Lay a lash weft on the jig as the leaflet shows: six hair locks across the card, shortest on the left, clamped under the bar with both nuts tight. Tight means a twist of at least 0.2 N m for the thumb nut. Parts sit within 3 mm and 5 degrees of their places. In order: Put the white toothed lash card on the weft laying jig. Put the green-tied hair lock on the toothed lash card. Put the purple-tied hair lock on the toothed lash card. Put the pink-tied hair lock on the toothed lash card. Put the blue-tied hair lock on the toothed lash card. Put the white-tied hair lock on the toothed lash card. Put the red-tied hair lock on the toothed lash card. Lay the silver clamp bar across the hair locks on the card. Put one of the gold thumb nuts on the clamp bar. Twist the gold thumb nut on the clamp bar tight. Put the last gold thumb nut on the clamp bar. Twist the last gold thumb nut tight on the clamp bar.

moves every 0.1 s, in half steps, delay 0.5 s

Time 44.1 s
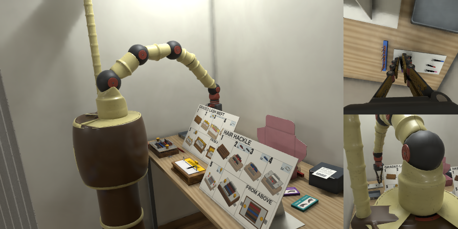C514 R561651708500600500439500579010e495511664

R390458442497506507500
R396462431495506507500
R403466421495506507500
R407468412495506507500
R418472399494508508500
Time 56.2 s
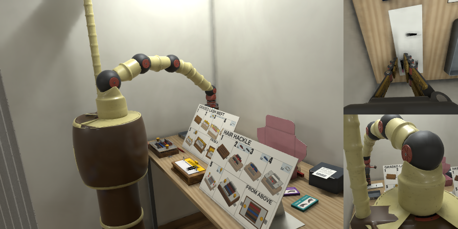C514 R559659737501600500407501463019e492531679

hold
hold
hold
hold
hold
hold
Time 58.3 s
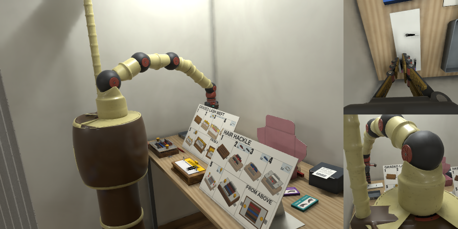C514 R559655737500600500407500463010e491527678

R491410433500506500500
R487402417497512501500
R486398408497516501500
R484398407497518501500
R485400405495524502500
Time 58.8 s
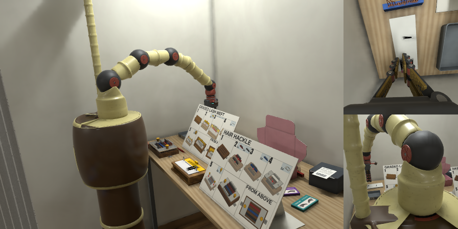C514 R558647734501600500407501464010e491520677

R489402407493528501500
R487404406493530501500
R484406403495532502500
R483408400495534502500
R480414397495536502500
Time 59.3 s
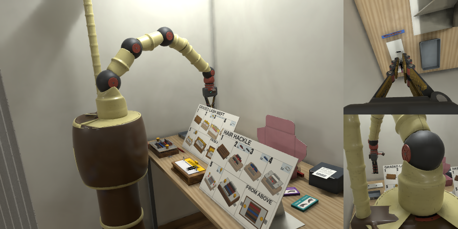C514 R555622711502600500403502476010e486491663

R475426392493538501500
R471440386492540503500
R464462382494542504500
R460484377494542504500
R456510376494540504500
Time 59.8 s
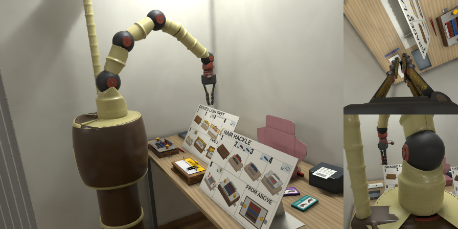C514 R551597686501600496400501505010e476469646

R454526380493540501500
R452542385492540503500
R451548389494540504500
R450556391495540502500
R452558391495538502500
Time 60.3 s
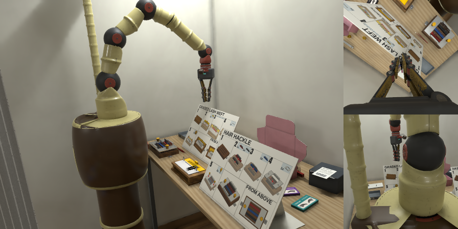C514 R542588655497600493409500542010e466455630

R450562391497534503500
R449564393497532503500
R449564393497530503500
R449566393495528502500
R450568395496524500500
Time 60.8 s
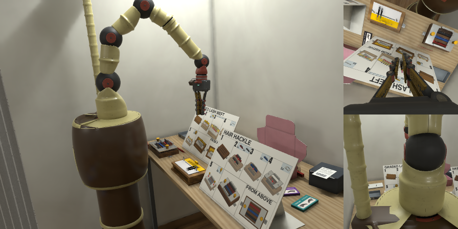C514 R529601625491599491430501572010e465454619

R449568397497520501500
R452570400497514501500
R456570408497510501500
R466564425496506500500
R474554448496504500500
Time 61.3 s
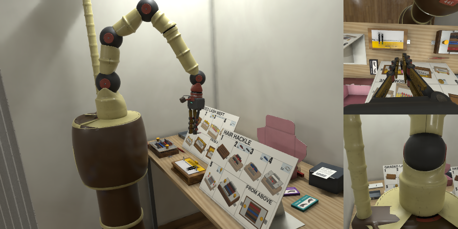C514 R516619596486599492454500589010e470460605

R485542472
R494532489
R497524497
R498518499
R497510501
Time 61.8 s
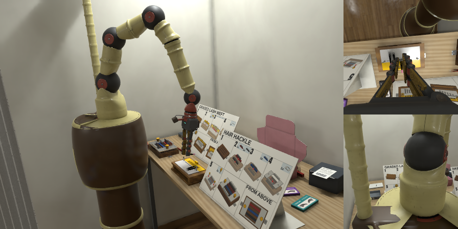C514 R505637573484598494464500593010e477471589

R497504501
hold
hold
hold
R500498500
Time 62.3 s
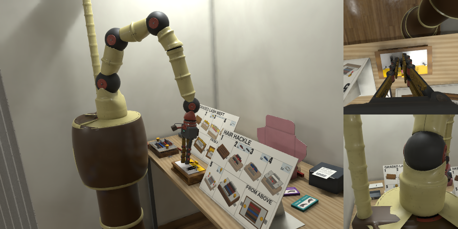C514 R504646570484598492464501593010e482478585

hold
R499502502
R498506504501498498500
R497508503
R497508501
R501504503500500500500
R503500503
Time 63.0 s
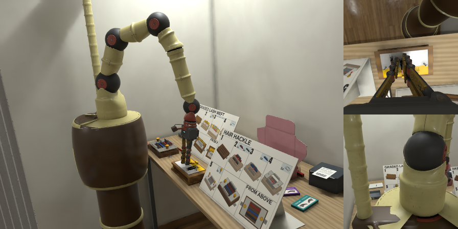C514 R504646570484598492464501593010e482479585

hold
hold
R501496503500500500515
R501496503500500500506
hold
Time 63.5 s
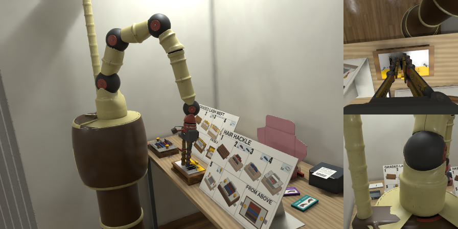C514 R504649570484598493463501593010e484481585

hold
hold
hold
hold
hold
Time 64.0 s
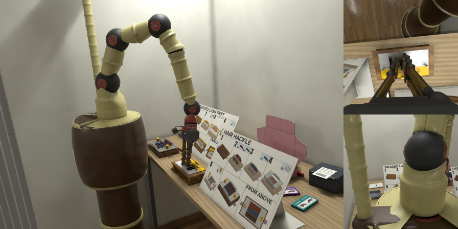C514 R504649571483598493463501593010e484481585

hold
hold
hold
hold
hold
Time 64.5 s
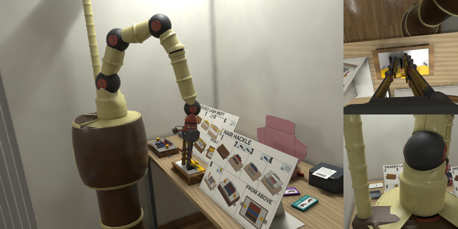C514 R505649571484598493463501593016e484481585

R498498504
R498498506
R498498504
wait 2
R497486501
R497472503
R498458506
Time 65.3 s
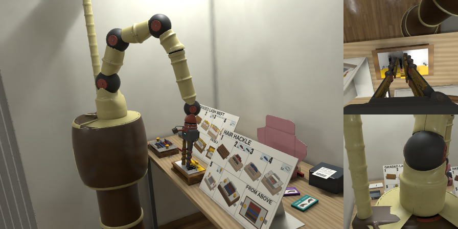C514 R505649571484598493463501593016e484481585

R496452516500500500505
R493458543500498500500
R490468576500494500500
R487476605500490500500
R487480622501486498505
R486486628503478499500
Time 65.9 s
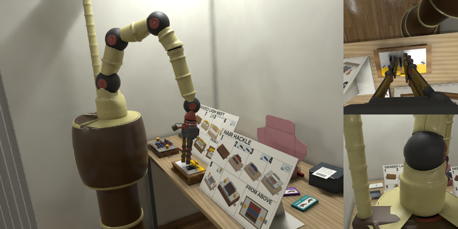C514 R505644572484598493463501593016e481477586

R485492630504472500496
R488494629505468498500
R486494628505466498500
R487494627506462496507
R488494625508460497500
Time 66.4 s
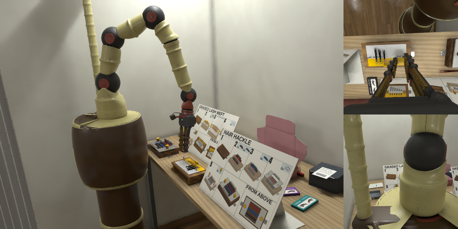C514 R503636593486599491457502590021e476469602

R489494621507456499500
R494494621507454499500
R497494624509454499500
R498496625509454499500
R505498623509452499500
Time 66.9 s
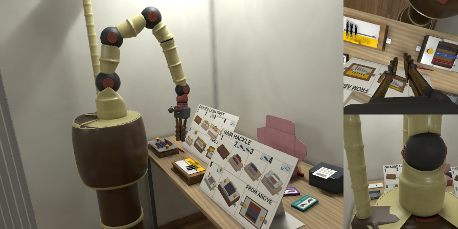C514 R500635628491599488432503573018e471467625

R513500622509452499500
R523502622508454501500
R532506621506454500500
R542508619506454500500
R551512614508456501500
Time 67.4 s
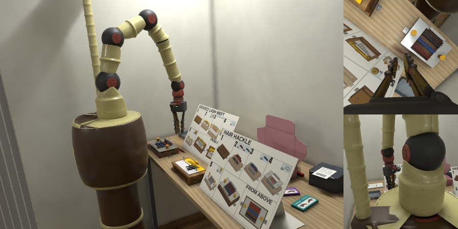C514 R499634662497599490408502539018e465468645

R562514608509460499500
R571518601507464499500
R582520594506468500500
R590526587506470500500
R592530577504476500500
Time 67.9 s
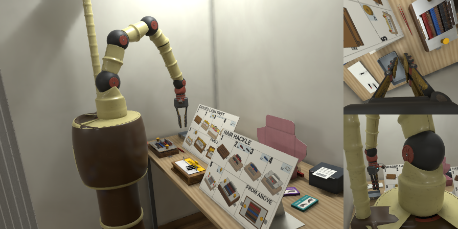C514 R506635695500600494400500496018e466476661

R589534567504482500500
R575534550504488500500
R554534533503494497500
R533530520
R521526511
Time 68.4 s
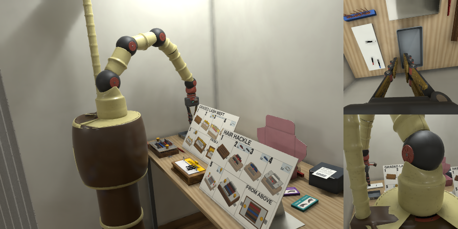C514 R526641722500600498407499464018e475493673

R510520502503500499500
R504514500
R501508498
R499506497
hold
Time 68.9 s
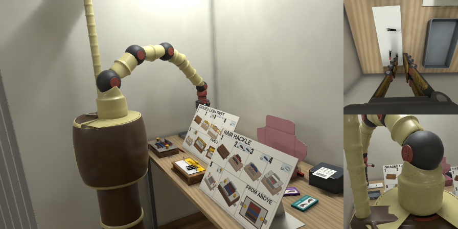C514 R543651736500600499410499455018e484513679

hold
hold
hold
hold
R498494495
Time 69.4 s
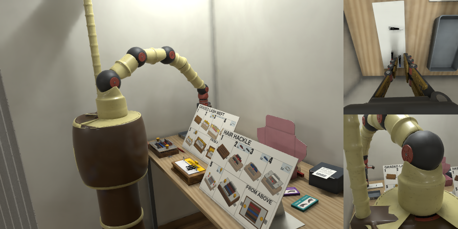C514 R545656736500600500410500455018e486518680

hold
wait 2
R501502498
R502508501
R500512500
R498512499
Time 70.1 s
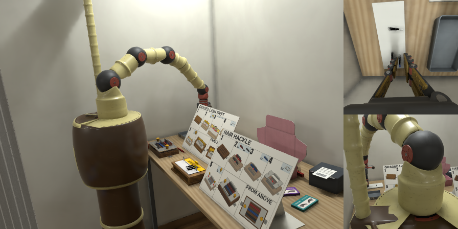C514 R545656736500600500410500455018e486518679

R499508497
R500504496
hold
Re509514510
R497498497500500500481
